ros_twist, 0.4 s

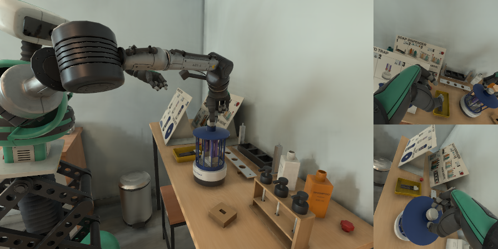R 586 -267 239, 0 0 -100, 61 79 0, 37, tips 15 20 124, 24 72 125, 6 72 125, -9 40 63, -21 39 58. L 506 54 325, 21 -74 -64, -96 -27 0, 17, tips 15 -25 124, 16 -69 125, 7 -43 74, -10 -40 66, -22 -39 60. Camera 210 -812 442, 42 85 -31, 90 -44 0

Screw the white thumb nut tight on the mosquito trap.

right_twist: {linear: {x: -0.002, y: -0.001, z: 0.001}, angular: {x: 0.01, y: -0.02, z: 1.59}}
right_gripper: {position: 0.024}
right_thumb: {thumb_x: 0.000, thumb_y: 0.020, thumb_z: 0.000}
right_index: {index_x: -0.002, index_y: -0.014, index_z: 0.000}
right_middle: {middle_x: 0.000, middle_y: -0.017, middle_z: 0.000}
right_ring: {ring_x: -0.001, ring_y: 0.000, ring_z: 0.005}
right_little: {little_x: 0.000, little_y: 0.000, little_z: 0.003}
left_twist: {linear: {x: 0.000, y: 0.000, z: 0.000}, angular: {x: 0.00, y: 0.00, z: 0.00}}
left_gripper: {position: 0.017}
left_thumb: {thumb_x: 0.000, thumb_y: 0.000, thumb_z: 0.000}
left_index: {index_x: 0.000, index_y: 0.000, index_z: 0.000}
left_middle: {middle_x: 0.000, middle_y: 0.000, middle_z: 0.000}
left_ring: {ring_x: 0.000, ring_y: 0.000, ring_z: 0.000}
left_little: {little_x: 0.000, little_y: 0.000, little_z: 0.000}
